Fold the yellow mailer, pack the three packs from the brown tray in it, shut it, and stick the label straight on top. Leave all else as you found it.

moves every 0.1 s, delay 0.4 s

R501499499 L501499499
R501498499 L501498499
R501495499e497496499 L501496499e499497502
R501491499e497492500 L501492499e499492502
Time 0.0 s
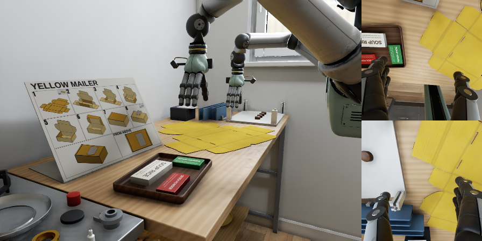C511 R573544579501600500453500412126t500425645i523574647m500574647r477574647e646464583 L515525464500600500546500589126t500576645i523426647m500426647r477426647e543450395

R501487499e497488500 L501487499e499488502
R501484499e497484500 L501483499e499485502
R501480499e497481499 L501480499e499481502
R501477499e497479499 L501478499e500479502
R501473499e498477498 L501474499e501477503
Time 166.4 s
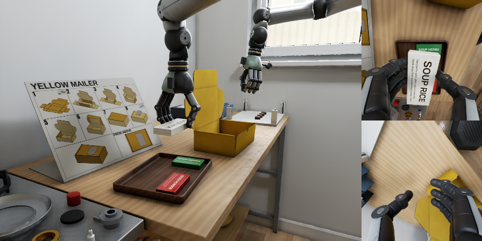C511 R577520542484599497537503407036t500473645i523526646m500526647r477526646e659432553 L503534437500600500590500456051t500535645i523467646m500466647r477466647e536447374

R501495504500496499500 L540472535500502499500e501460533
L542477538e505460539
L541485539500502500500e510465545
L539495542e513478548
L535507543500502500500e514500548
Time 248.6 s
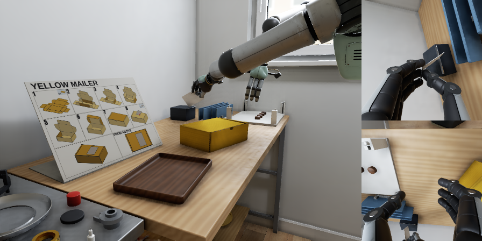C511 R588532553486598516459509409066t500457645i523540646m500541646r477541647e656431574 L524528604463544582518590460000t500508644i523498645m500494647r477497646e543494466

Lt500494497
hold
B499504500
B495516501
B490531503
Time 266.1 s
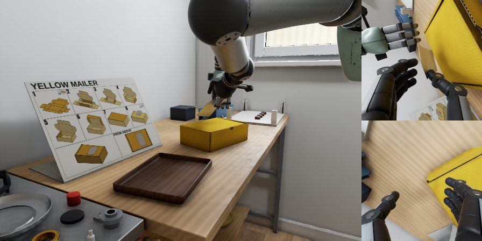C511 R543537540494599516532517407092t500444645i523554646m500554646r477554646e616434531 L536527495480544588488588453018t500519645i523483646m500483646r477483646e516482363

hold
hold
hold
Lt500501500
L502499500
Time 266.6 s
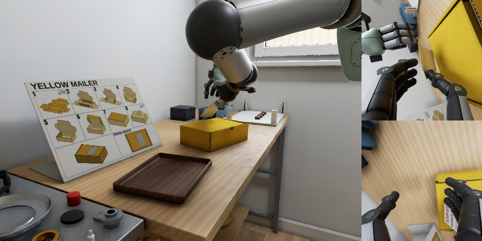C511 R540535544490599514560517422092t500444645i523554646m500554646r477554646e618433533 L537528498479542588492589456017t500518645i523483646m500483646r477483646e516483365

R503500500 L503498501
hold
L502499500
hold
hold
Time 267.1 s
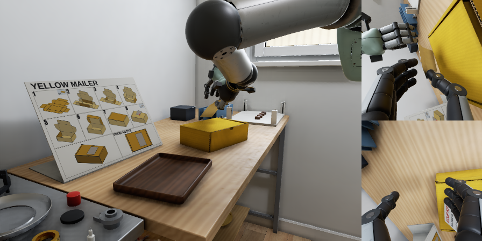C511 R540535544490599514560517422092t500444645i523554646m500554646r477554646e618433533 L537528498479542588492589456018t500519645i523483646m500483646r477483646e516483366

hold
hold
L501505500
L501510500
L502511500
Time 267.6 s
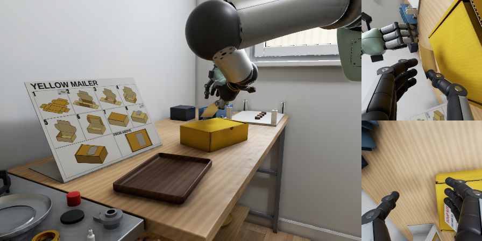C511 R541535544490599514560517422092t500444645i523554646m500554646r477554646e618433533 L538528498479542588492589456018t500519645i523483646m500483646r477483646e516483366

R500499498 L502511499t500499500
R493501490 L503512498
R486502482 L504511497499500499500
R482503478500499500500 L505511496498500498500
R482503477 L505511495
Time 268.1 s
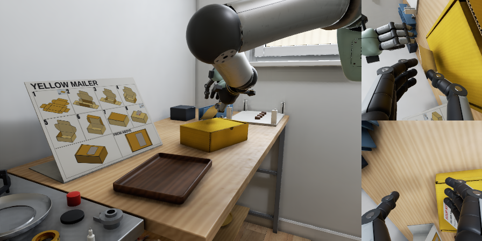C511 R541535544490599514560517422092t500444645i523554646m500554646r477554646e618433533 L538532498479542588492589456018t500519645i523483646m500483646r477483646e517486366

R482506477 L506512495499500499500
R484508479 L506512496499500499500
R484510479e481521480 L506511496499500499500
R485510482e484521482 L506510496t500501500
R492506488 L504506497499500500500
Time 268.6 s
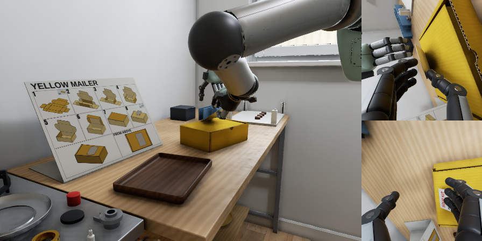C511 R531537534490599513560517422092t500444645i523554646m500554646r477554646e609438524 L539539496480544587493588454017t500518645i523483646m500483646r477483646e518489365

R498501495
L502499500
hold
hold
hold
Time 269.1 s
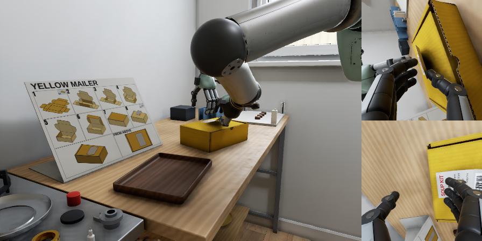C511 R524541525490599513560517422092t500444645i523554646m500554646r477554646e603444517 L541544494480546587495588452018t500519645i523483646m500483646r477483646e518491365

hold
L500500499
hold
hold
L502499500
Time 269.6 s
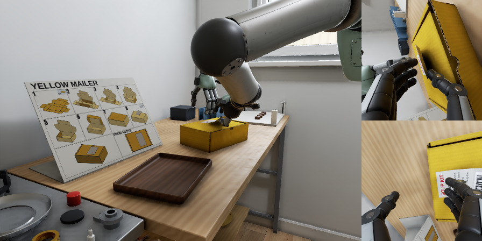C511 R524542525489599513560517422092t500444645i523554646m500554646r477554646e603444517 L541544494480546587495588452018t500519645i523483646m500483646r477483646e518491365

Lt500499500
R501502501
R499508501
R498513501
R497514502
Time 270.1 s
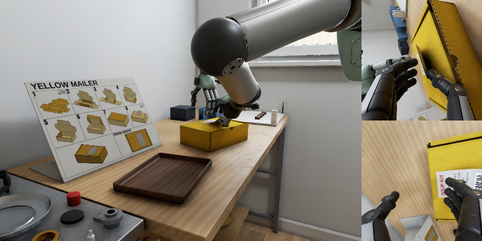C511 R524542525489599513560517422092t500444645i523554646m500554646r477554646e603444517 L541544494480546587495588452018t500519645i523483646m500483646r477483646e519490365

R498513502
R498513502
R499509502 Lt500501500
R501507500
R501506500
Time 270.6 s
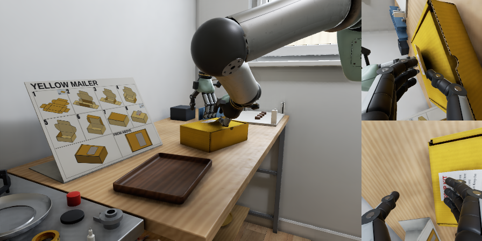C511 R522547526490599513560517422092t500444645i523554646m500554646r477554646e601450515 L541544494480546587495588452017t500518645i523483646m500483646r477483646e519491365

R501504500i500499501r500500501
R501503500m500500501
hold
Rr500500501 Lt500499500
R501503500
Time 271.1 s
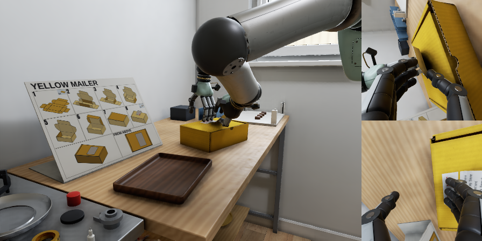C511 R521549526490599512560516422092t500444645i523555646m500554646r477554646e600452513 L541544494480546587495588452018t500519645i523483646m500483646r477483646e519491365

R502503499
R505503496i500498500
R507503494r500501500
R508503492i500499500m500501500
R509503492
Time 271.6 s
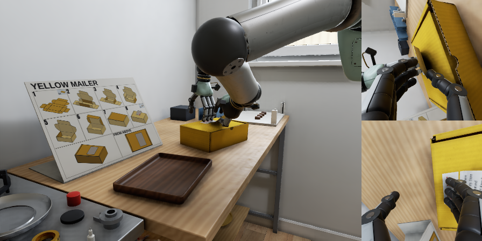C511 R521549527490599512561516422093t500444645i523555647m500555647r477554647e600452514 L541544494480546587495588452018t500519645i523483646m500483646r477483646e519491365

R509503492i500501500m500503500r500505499
R509503492m500504499r500505499
R509503493r500505499 Lt500501500
R507503494i500503500m500506499
Rm500505500r500503500
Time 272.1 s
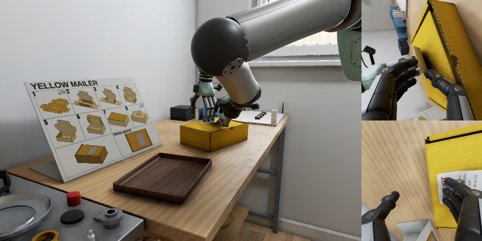C511 R524549524490599513560516422089t500444645i523552647m500551647r477552647e602449517 L541544494480546587495588452018t500518645i523483646m500483646r477483646e519490365

Ri500505500
Ri500506500
Ri500506500
Ri500506500r500501500
Ri500506500m500502500
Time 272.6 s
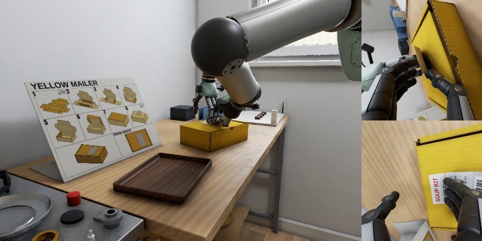C511 R526549521490599513560516422093t500444645i523551647m500555646r477555646e602449518 L541544494480546587495588452018t500519645i523483646m500483646r477483646e519490365

Ri500506500 L502499499499500499500t500504499i500496500m500496500r500496500
Ri500507500r500500501 L503499498497500497500t500506499i500494500m500494500r500495500
Rm500501500r500499500 L504499496496500496500t500506499
Rr500498500 L505500495495500496500t500505499
Rm500499500 L505500494495500496500t500503500
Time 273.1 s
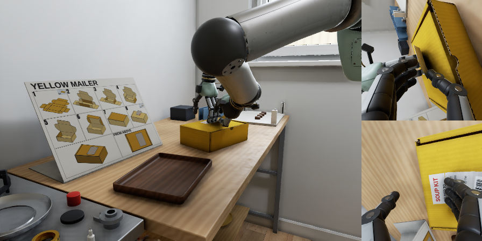C511 R526549521490599513560516422093t500444645i523552647m500555647r477556646e602449518 L541544494480546587495588452019t500519645i523483646m500483646r477483646e518490365

Ri500501500m500498500 L504499495496500496500t500501500r500499500
Ri500498500 L504499495496500497500
Ri500496500m500497500r500499500 L504498495496500497500t500499500
Ri500495500 L504499496496500497500t500498500
Ri500494501 L504500496496500497500
